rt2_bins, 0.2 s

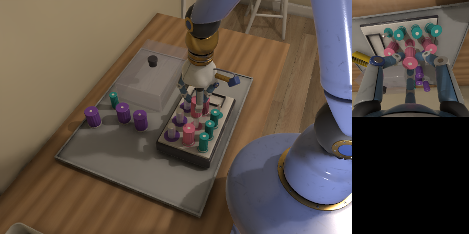R 390 -77 172, 0 0 -100, 46 89 0, 27, tips 0 -21 146, 18 10 146, -20 11 145. Base. Camera 144 424 780, 34 -54 -77, -85 -52 -1

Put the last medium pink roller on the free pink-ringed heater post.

0 128 128 118 128 128 128 234 128 128 128 128 128 128 128 128 128 128 128 128
